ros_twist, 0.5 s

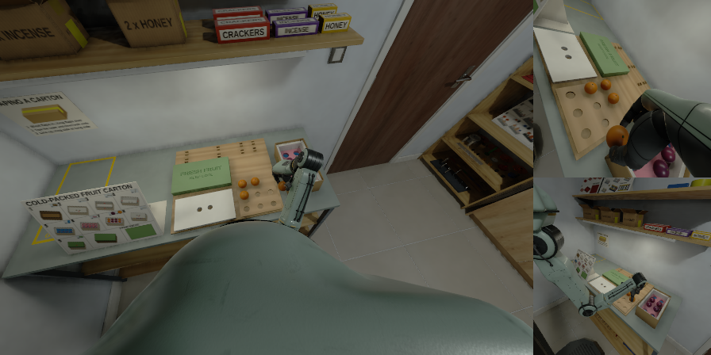R 501 -174 168, -13 -8 -99, 85 50 -15, 26, tips 19 25 149, 20 86 150, 8 54 76, -13 52 67. Base. Head -12 57. Camera 98 -13 890, 53 -11 -84, -20 -98 0

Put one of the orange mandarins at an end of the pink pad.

twist: {linear: {x: 0.083, y: -0.206, z: 0.020}, angular: {x: -0.01, y: -0.01, z: 0.35}}
gripper: {position: 0.010}
thumb: {thumb_x: 0.000, thumb_y: 0.000, thumb_z: 0.000}
index: {index_x: 0.000, index_y: 0.000, index_z: 0.000}
middle: {middle_x: 0.000, middle_y: 0.000, middle_z: 0.000}
ring: {ring_x: 0.000, ring_y: 0.000, ring_z: 0.000}
cmd_vel: {linear: {x: 0.000, y: 0.000}, angular: {z: 0.000}}
head: {pan: 0.00, tilt: 0.00}
